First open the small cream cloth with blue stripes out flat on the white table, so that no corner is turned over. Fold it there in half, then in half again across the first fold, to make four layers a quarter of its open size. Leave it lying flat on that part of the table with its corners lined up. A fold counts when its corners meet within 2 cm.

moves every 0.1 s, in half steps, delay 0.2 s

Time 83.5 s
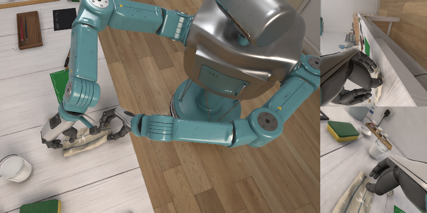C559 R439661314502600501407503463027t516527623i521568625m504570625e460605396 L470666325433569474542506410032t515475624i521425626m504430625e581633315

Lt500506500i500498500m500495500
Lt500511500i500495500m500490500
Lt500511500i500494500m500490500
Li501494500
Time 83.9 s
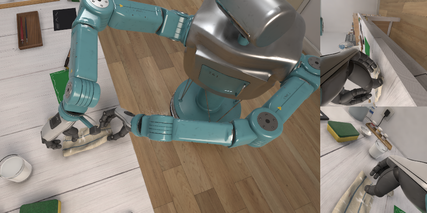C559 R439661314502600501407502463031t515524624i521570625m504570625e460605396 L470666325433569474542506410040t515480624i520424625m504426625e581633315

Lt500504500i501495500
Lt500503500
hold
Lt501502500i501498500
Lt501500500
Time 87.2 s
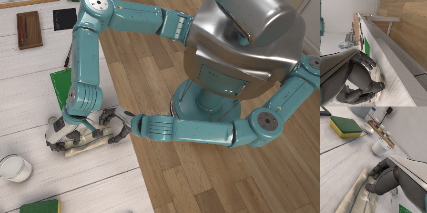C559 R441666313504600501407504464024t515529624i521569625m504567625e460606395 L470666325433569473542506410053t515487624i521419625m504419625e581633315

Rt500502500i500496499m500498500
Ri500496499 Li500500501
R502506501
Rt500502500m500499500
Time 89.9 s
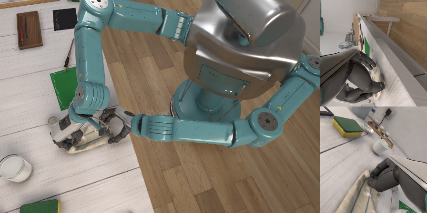C559 R443666315501600500407501463000t515541622i521556624m504556624e460605396 L470666325433569474542506410053t515487624i521419625m504419625e581633315

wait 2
Rm500499500 Li501500499
Rt501506498i500495498m500498499
Rt501507498
hold
R500500500
R500498500
R500494500i499495499 Li501501501
R502490501m500498500 L501502498
R504486500
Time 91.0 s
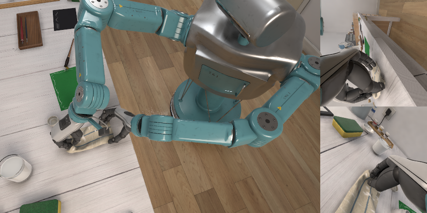C559 R443665315501600500407501463000t516542622i521556624m504556624e460605396 L470666325433569473542506410053t515487624i521419625m504419625e581633315

R506484500t501507498i500494498m500498500
R509482503499500502500t501508497m500497499
R512482507499500504500i500494498
R514484507498500506500
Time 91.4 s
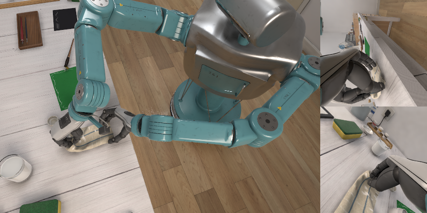C559 R444662315501600500407501463000t515542623i521556624m504555624e460604397 L470666325433569474542506410053t515487624i521419626m504419625e581633315

R517484506498500506500
R519484507498500506500 Li500501500
R520488510497500508500
R521490508497500508500
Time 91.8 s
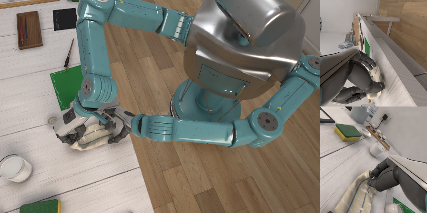C559 R448659316497600498407496463000t515542623i521556625m504554624e461601399 L470666325433569474542506410053t515487624i521419626m504419625e581633315

R519492507497500508500
R518494504498500506500
R515496506498500506500
R513500505
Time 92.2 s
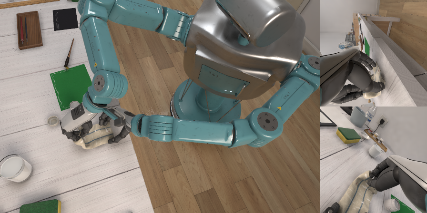C559 R452656318491600496407490463000t515542623i521556625m504554624e462600400 L470666325433569474542506410053t515487624i521419626m504419625e581633315

R509500503501500503500
R506500502499500502500
R504500501499500502500
Li501501499
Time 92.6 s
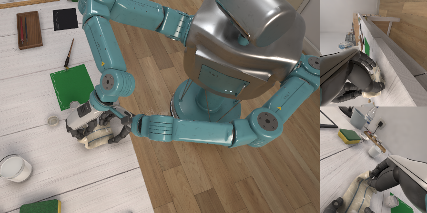C559 R454656319488599495408487464000t515542623i521556625m504554624e462599400 L470666325433569474542506410053t515487624i521419626m504419625e581633315

hold
hold
R502500501
R504502500501500498500
R506502500501500496500 Li500500501
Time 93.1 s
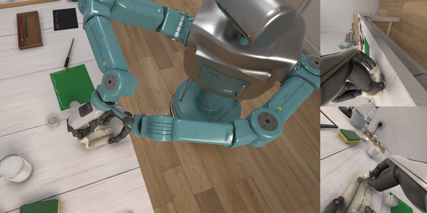C559 R454656319488599495408487464000t515542623i521556625m504554624e462599400 L470666325433569473542506410053t515487624i521419625m504419625e581633315

R508502503502500494500
R509502503503500492500
R509504503503500491500
R511506504503500491500
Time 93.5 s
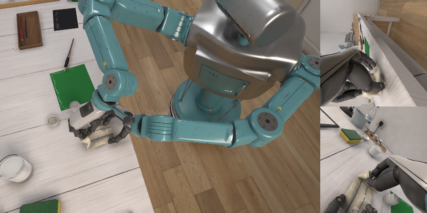C559 R456656320491599496407490463000t515542623i521556625m504554624e462599400 L470666325433569473542506410053t515487624i521419625m504419625e581633315

R511506506503500491500
R511508506504500489500
R511510504504500489500
R511510504506500489500 Li501500500
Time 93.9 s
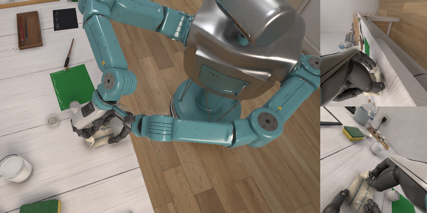C559 R459657321498600499407497463000t515542623i521555625m504554624e462599400 L470666325433569474542506410053t515487624i521419625m504419625e581633315

R509510503506500489500e494512498
R508510503503500491500e494512500
R507510505503500492500
R507510505502500494500
